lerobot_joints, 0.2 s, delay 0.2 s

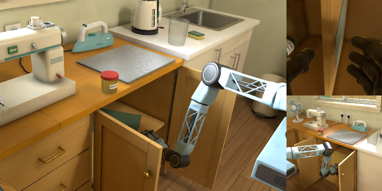R joints 26 93 20 95 -12 -84 -23, 828 -96 447, 97 -17 -17, 17 -1 98, 61, tips 0 -47 176, 30 37 178, 0 37 178, -30 37 178. Torso joints 358. Camera 44 1098 1499, 49 -73 -47, -80 -59 8
{"j1.pos": 25.7, "j2.pos": 93.2, "j3.pos": 20.0, "j4.pos": 95.5, "j5.pos": -12.1, "j6.pos": -83.6, "j7.pos": -23.0, "grip.pos": 40, "thumb_x.pos": 0.0, "thumb_y.pos": -47.0, "thumb_z.pos": 175.9, "index_x.pos": 30.3, "index_y.pos": 37.0, "index_z.pos": 178.1, "middle_x.pos": 0.0, "middle_y.pos": 37.0, "middle_z.pos": 178.1, "ring_x.pos": -30.3, "ring_y.pos": 37.0, "ring_z.pos": 178.1, "t1.pos": 358.0}

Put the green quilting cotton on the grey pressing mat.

{"j1.pos": 23.4, "j2.pos": 95.0, "j3.pos": 21.0, "j4.pos": 84.9, "j5.pos": -10.7, "j6.pos": -75.8, "j7.pos": -21.5, "grip.pos": 35, "thumb_x.pos": 0.0, "thumb_y.pos": -41.1, "thumb_z.pos": 175.5, "index_x.pos": 30.3, "index_y.pos": 35.2, "index_z.pos": 178.1, "middle_x.pos": 0.0, "middle_y.pos": 35.2, "middle_z.pos": 178.1, "ring_x.pos": -30.3, "ring_y.pos": 35.2, "ring_z.pos": 178.1, "t1.pos": 357.9}
